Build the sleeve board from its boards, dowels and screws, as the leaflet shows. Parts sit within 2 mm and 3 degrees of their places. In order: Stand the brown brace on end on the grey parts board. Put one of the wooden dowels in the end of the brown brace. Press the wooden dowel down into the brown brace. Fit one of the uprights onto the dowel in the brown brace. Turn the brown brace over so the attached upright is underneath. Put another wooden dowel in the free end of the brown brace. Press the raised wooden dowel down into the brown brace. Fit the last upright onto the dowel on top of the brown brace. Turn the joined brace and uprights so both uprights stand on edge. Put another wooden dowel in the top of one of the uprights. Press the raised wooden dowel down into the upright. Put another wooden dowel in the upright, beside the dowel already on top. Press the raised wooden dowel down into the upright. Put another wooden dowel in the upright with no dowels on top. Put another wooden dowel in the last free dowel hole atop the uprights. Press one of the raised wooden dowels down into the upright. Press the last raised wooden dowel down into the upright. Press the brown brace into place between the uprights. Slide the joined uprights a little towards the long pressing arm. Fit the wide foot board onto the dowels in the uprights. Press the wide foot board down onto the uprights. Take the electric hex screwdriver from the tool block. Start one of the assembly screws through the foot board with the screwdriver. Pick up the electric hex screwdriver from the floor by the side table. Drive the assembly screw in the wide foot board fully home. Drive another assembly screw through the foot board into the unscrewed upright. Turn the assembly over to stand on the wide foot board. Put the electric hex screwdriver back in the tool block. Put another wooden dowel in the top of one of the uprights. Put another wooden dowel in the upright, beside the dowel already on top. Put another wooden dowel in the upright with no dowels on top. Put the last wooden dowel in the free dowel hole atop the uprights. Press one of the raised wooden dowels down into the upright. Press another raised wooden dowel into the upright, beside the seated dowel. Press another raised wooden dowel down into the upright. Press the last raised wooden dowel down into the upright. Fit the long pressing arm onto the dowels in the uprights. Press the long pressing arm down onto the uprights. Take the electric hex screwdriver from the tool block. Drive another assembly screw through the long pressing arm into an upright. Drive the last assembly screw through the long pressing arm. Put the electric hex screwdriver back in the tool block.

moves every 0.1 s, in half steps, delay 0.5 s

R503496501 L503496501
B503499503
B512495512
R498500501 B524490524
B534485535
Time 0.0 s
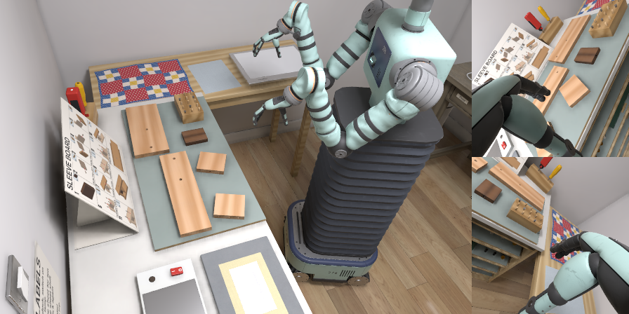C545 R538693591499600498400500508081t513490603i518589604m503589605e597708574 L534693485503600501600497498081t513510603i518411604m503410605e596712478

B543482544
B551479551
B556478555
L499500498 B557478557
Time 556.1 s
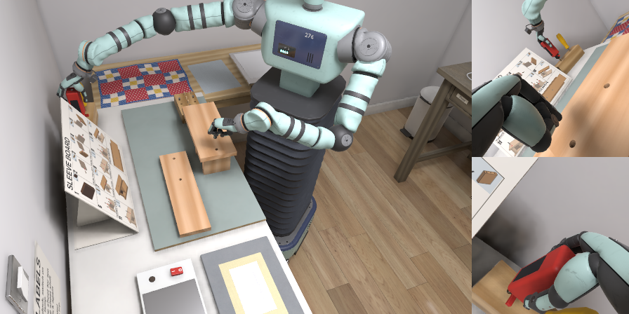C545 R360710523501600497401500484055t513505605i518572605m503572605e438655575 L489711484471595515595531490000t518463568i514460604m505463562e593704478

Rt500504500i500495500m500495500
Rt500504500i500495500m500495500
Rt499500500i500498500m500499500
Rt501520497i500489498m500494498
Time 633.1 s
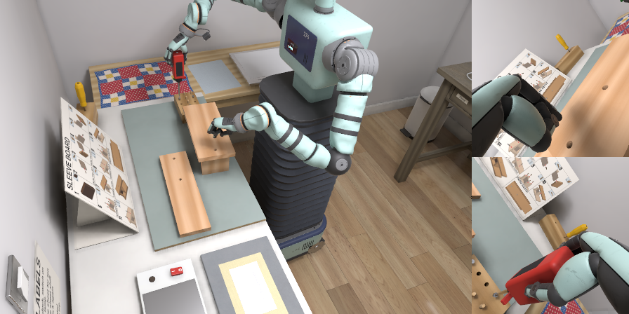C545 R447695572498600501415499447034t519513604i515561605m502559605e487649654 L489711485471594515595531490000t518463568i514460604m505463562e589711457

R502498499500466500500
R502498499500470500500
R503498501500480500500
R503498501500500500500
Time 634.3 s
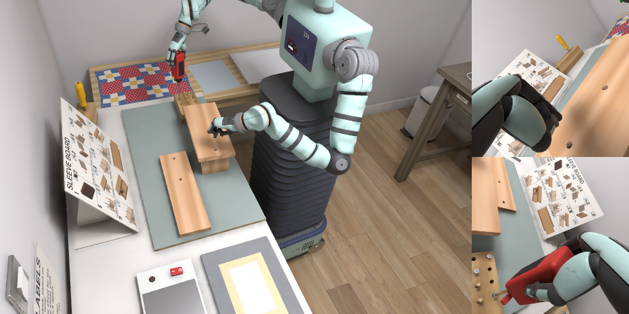C545 R446695571498600500434499425034t519513604i515561605m502559605e489648657 L489711485471595515595531490000t518463568i514460604m505463562e589711457

hold
hold
R502496499
R502492499
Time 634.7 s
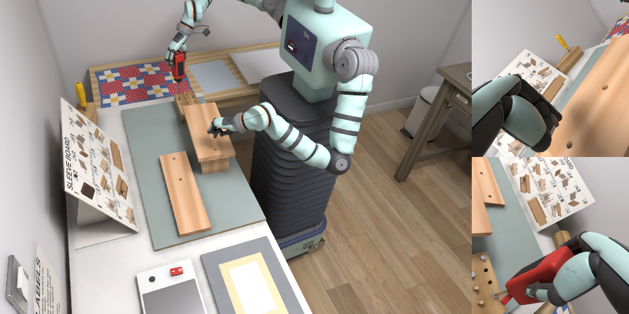C545 R447695571498600501428499431034t519513604i515561605m502559605e488648656 L489711485471595515595531490000t518463568i514460604m505463562e588711457

R501490502
R501486502
R503484501
R503482498
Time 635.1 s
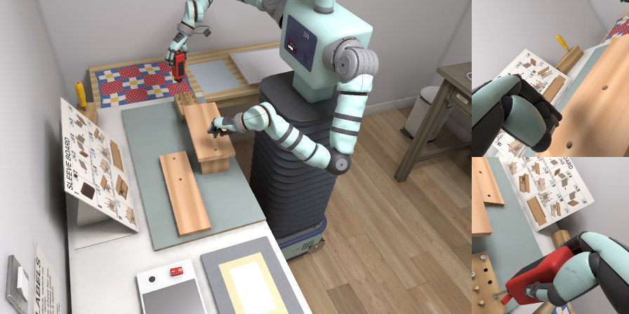C545 R447695571498600501428499431034t519513604i515561605m502559605e488648656 L489711485471595515595531490000t518463568i514460604m505463562e588711457

R503482498
R504482500
R503480501
R502480499
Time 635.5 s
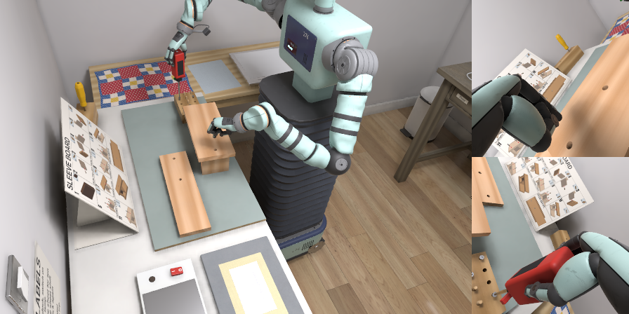C545 R446694572498600501428499431034t519513604i515561605m502559605e488647656 L489711485471595515595531490000t518463568i514460604m505463562e589711457

R503484498
R503486498
hold
R504494500
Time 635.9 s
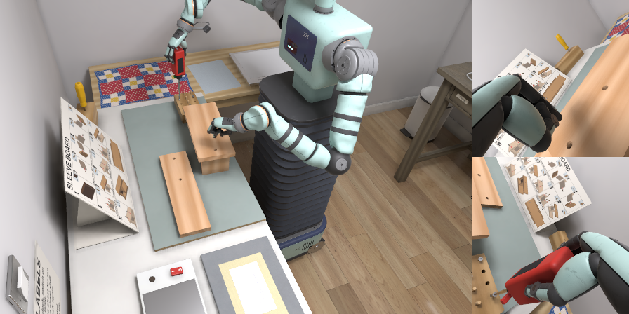C545 R446691572498600501428499431034t519513604i515561605m502559605e488645656 L489711485471595515595531490000t518463568i514460604m505463562e589711457

hold
hold
R503490501
R503486498 L503500498
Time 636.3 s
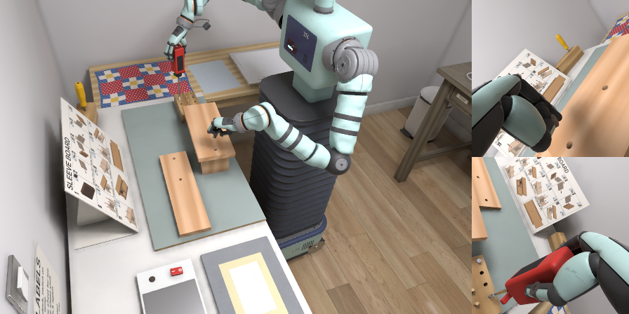C545 R446689571498600501428499431034t519513604i515561605m502559605e488645656 L489711485471595515595531490000t518463568i514460604m505463562e589711457

R503478498 L505502497
R503470498 L507502496
R504462500 L509504495
R504454500 L509506495
R508446493 L508506493
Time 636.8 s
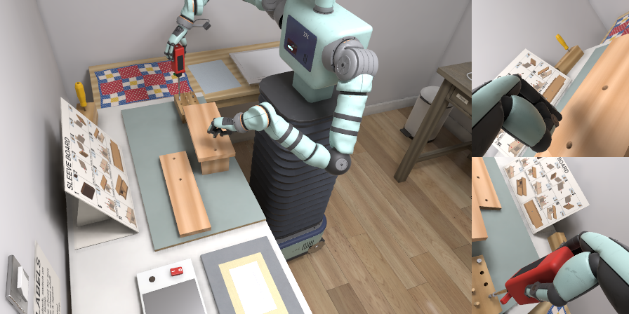C545 R446688572498600501428499431034t519513604i515561605m502559605e488644656 L489711485471595515595531489000t518463568i514460604m505463562e589711457

R511446487 L509506492
R516456476 L510506494
R524464465 L510506494
R527470459 L509508492
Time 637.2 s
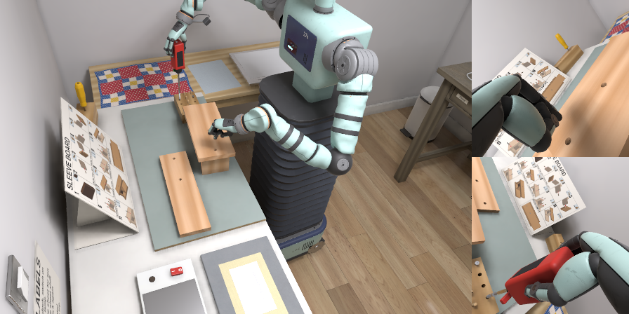C545 R447682571498600501428499431034t519513604i515561605m502559605e488641656 L490712484471595515595531490000t518463568i514460604m505463562e591711457

R528476456 L509508492
R528478456 L510506494
R529476458 L510506494
R530476459 L509508495
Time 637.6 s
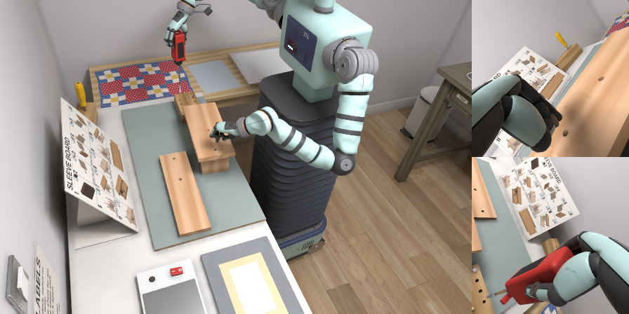C545 R449672568498600501428499431034t519513604i515561605m502559605e485638652 L492714483471595515595531490000t518463568i514460604m505463562e593711457

R529476458 L507510496
R528478456 L505510497
R524482458497498499500 L503510498
R524490458 L502510499
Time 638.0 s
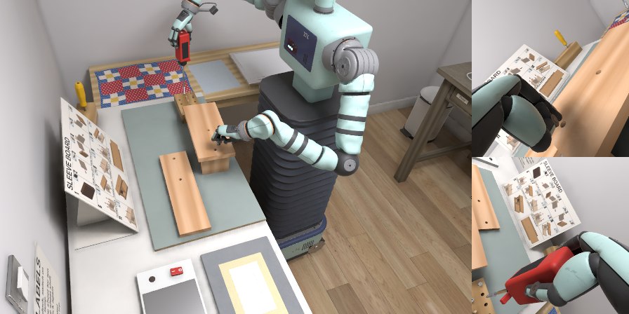C545 R455667557498600501428499431034t519513604i515561605m502559605e479637644 L493717481471594515595531490000t518463568i514460604m505463562e596711457

R525494455500500500500 L501508502
R526494453 L501506502
R526496453 L503508501
R527496454
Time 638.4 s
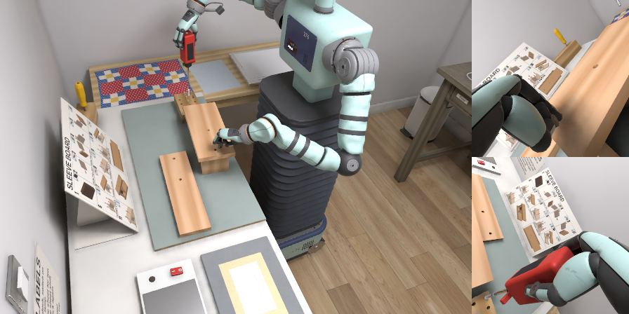C545 R460664548498600501428499431034t519513604i515561605m502559605e475635635 L494719480471595515595531490000t518463568i514460604m505463562e598711457

R527496454
R523496452 L500510500
R523494452e493498444
R525494451
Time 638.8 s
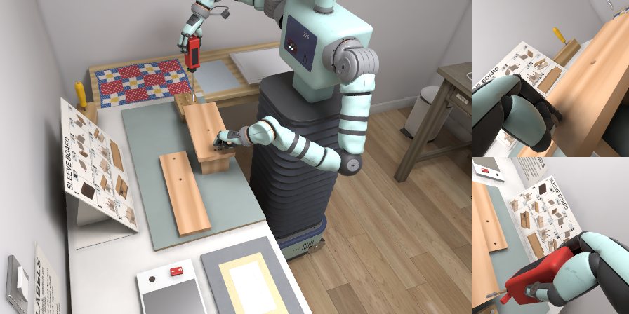C545 R466663537498600501428499430034t519513604i515561605m502559605e471633623 L494721480470594515594531490000t518463568i514460605m505463562e598712457

R525494451
R526496453
R525498455
R521500457
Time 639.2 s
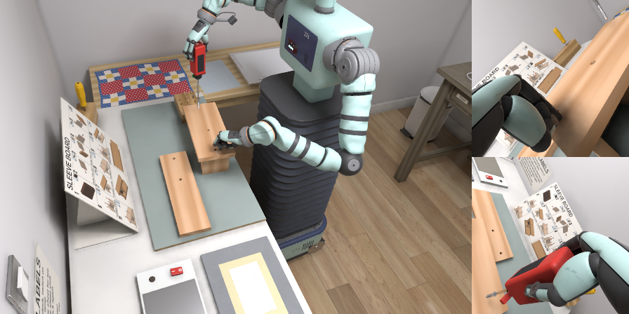C545 R472663526498600501428499431034t519513604i515561605m502559605e469632611 L494721480470594515594532490000t518463568i514460605m505463562e598712457

R519500461
R517502469
R512504477
R507502484
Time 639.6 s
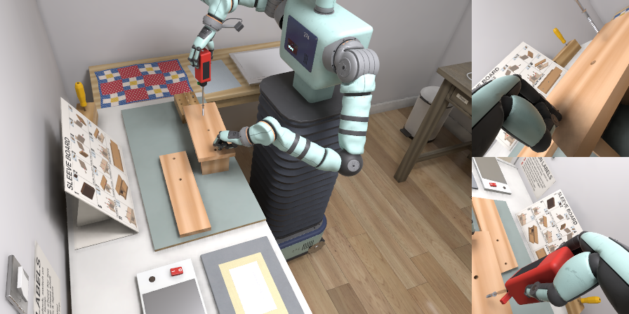C545 R477664515498600501428499430034t519513604i515561605m502559605e469630599 L494721480470594515594532490000t518463568i514460605m505463562e598712457

R504500491
hold
hold
hold
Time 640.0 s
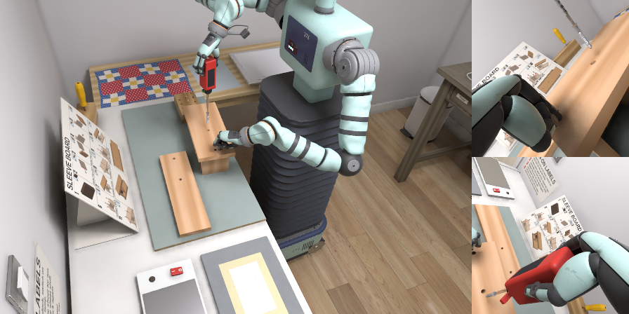C545 R480665508498600501428499430034t519513604i515561605m502559605e470630591 L494721480470594515594532490000t518463568i514460605m505463562e598712457

hold
hold
R498496501
R497496502
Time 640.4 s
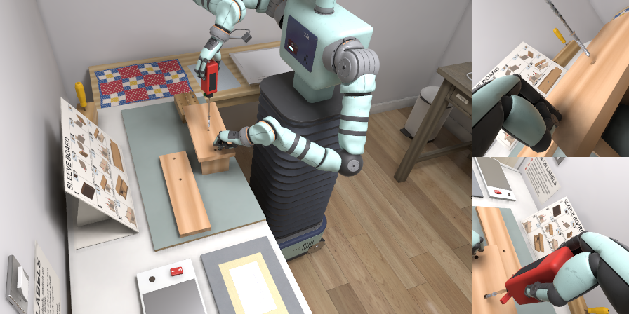C545 R481666506498600500428499430034t519513604i515561605m502559605e470630589 L494721480470594515594532490000t518463568i514460605m505463562e598712457

hold
hold
hold
hold
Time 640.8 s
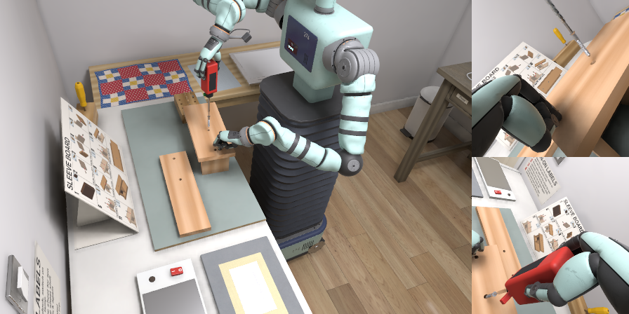C545 R481666507498600500428499430034t519513604i515561605m502559605e470630589 L494721480470594515594532490000t518463568i514459605m505463562e598712457

R503498501
R502500499
R502502499 Li500501499
R502504499
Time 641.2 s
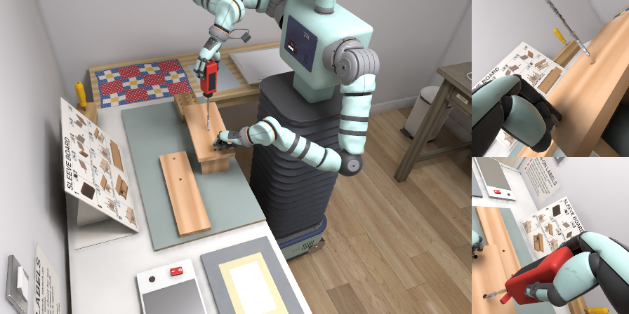C545 R480666507498600500428499430034t519513604i515561605m502559605e470630590 L494721480470594515594532490000t518463568i514459605m505463562e598712457

R502504499e499512498 Li500502499
R503504501
R503504501 Li500502500
R501504502 Li501503499
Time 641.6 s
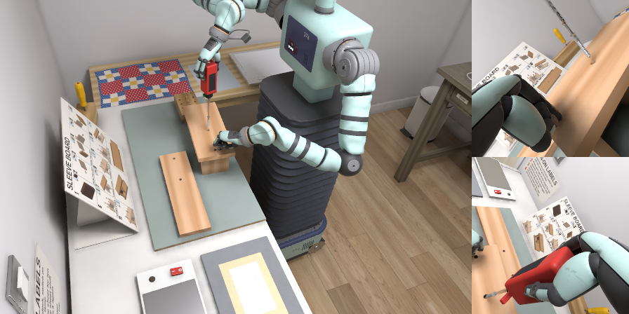C545 R481667506498600500428499430034t519513604i515561605m502559605e470631589 L494721480470594515594532490000t518463568i514459605m505463562e598712457

R500502500
R500502500
R500504500 Li500504498
R501504502 Li500505498
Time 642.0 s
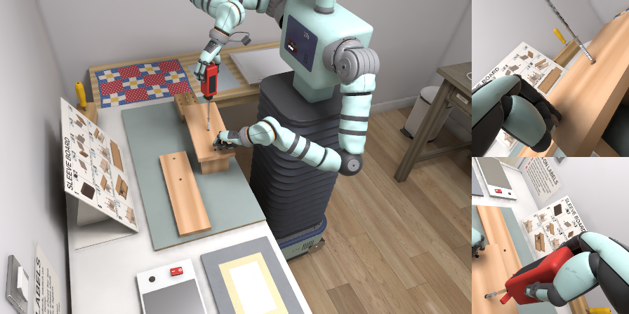C545 R481669506498600500428499430034t519513604i515561605m502559605e470633589 L494721480470594515594532490000t518463568i514459605m505463562e598712457

R501504502
R501504502 Li501505498
R501502502 Li501506497
R500502500 Li501507497
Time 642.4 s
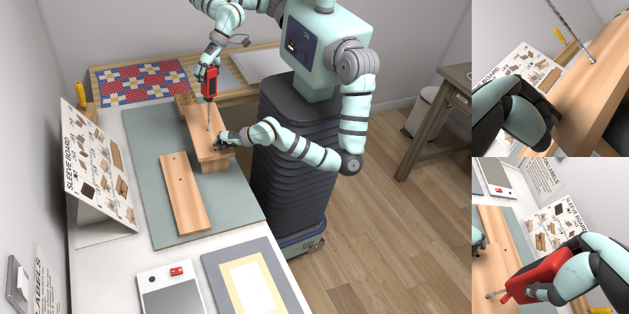C545 R481670506498600500428499430034t519513604i515561605m502559605e470634589 L494721480470594515594532490000t518463568i515459604m505463562e598712457

R500502500
R502504499
R502504499 Li502509496
R500502500
